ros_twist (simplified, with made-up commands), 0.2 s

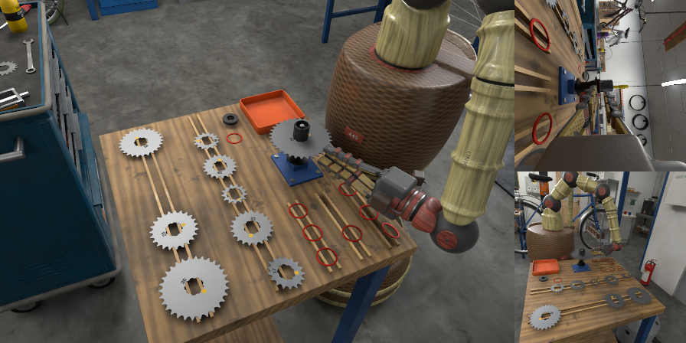R 439 80 95, 3 -100 2, 1 2 100, 14. Base. Camera 1000 391 668, -51 -48 -71, -71 71 3

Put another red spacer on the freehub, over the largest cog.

twist: {linear: {x: 0.001, y: 0.070, z: -0.002}, angular: {x: 0.52, y: 0.37, z: 0.32}}
gripper: {position: 0.010}
cmd_vel: {linear: {x: 0.000, y: 0.000}, angular: {z: 0.00}}
